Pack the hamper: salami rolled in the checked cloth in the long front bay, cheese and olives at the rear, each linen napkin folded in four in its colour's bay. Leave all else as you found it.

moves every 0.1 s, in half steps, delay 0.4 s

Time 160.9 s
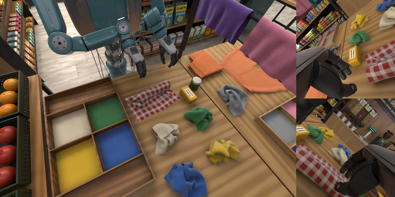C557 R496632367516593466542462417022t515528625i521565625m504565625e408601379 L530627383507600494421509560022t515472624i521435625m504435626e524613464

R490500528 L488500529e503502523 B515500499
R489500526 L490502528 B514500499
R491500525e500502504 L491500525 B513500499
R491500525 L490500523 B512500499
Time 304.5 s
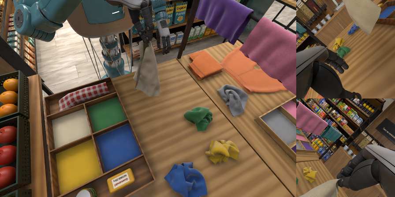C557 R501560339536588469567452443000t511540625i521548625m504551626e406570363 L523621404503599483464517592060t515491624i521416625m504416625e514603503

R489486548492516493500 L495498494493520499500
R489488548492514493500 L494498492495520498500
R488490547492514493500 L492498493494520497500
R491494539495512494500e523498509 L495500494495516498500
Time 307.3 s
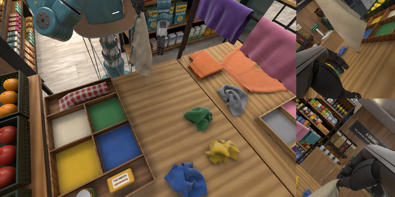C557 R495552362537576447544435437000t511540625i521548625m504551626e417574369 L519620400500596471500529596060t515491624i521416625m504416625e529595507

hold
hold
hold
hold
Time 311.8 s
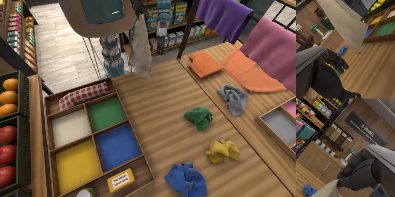C557 R495555361532579448530439427000t511540625i521548625m504551626e417510362 L519620400500596471500529596060t515491624i521416625m504416625e529595507

R496512497512526494500e522504511
R495512496511526492500
R495512496511526492500
R496514497511526492500e517514507
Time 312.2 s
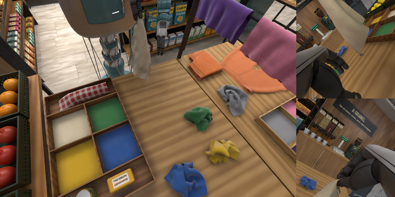C557 R494558361527582450512445417000t511540625i521548625m504551626e422514364 L519620400500596471500529596060t515491624i521416625m504416625e529595507

R497514499511526492500e518498513
R496512497512526494500e516492514
R496512497512524494500e513492511
R495512496513524491500e509494509
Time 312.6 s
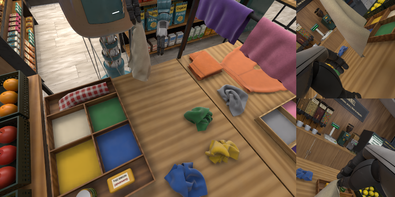C557 R493560360523585453492453412000t511540625i521548625m504551626e426517365 L519620400500596471500529596060t515491624i521416625m504416625e529595507

R496512497513526491500e513494511
R496512497512526494500e512498510
R495510496512526494500e508498507
R495514496514526493500e510504506
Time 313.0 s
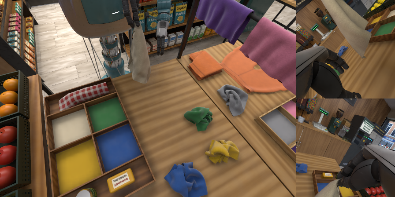C557 R492563360519588457473462411000t511540625i521548625m504551626e429515368 L519620400500596471500529596060t515491624i521416625m504416625e529595507

R496514497513526491500e506506503
R496512497511524492500e505508502
R495512496511524492500e506504503
R495512496512526494500e505508502
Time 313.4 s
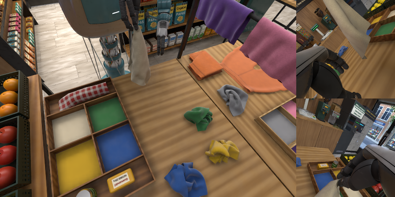C557 R491566359516591462454473416000t511540625i521548625m504551626e431515369 L519620400500596471500529596060t515491624i521416625m504416625e529595507

R495512496512524494500e503512501
R496510497510520493500e500506500
R497508499506514495500e502502499
R500502500504506498500
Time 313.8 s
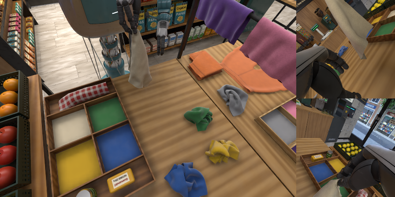C557 R490569359515593467437484424000t511540625i521548625m504551626e433517370 L519620400500596471500529596060t515491624i521416625m504416625e529595507

R500500500
hold
hold
hold
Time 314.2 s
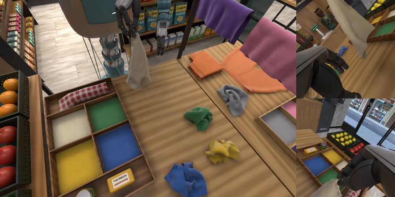C557 R489571358515595472427491432000t511540625i521548625m504551626e433518370 L519620400500596471500529596060t515491624i521416625m504416625e529595507

hold
hold
hold
R500500500500502500500
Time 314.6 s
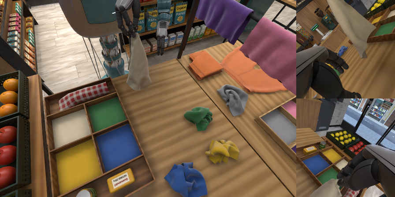C557 R489571358515595472427491432000t511540625i521548625m504551626e433518370 L519620400500596471500529596060t515491624i521416625m504416625e529595507

hold
hold
hold
hold
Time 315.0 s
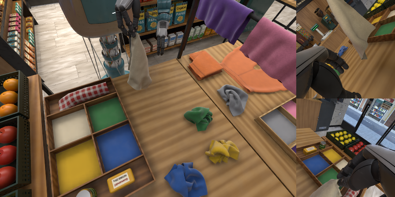C557 R489571358515595472427491432000t511540625i521548625m504551626e433518370 L519620400500596471500529596060t515491624i521416625m504416625e529595507

hold
hold
hold
hold
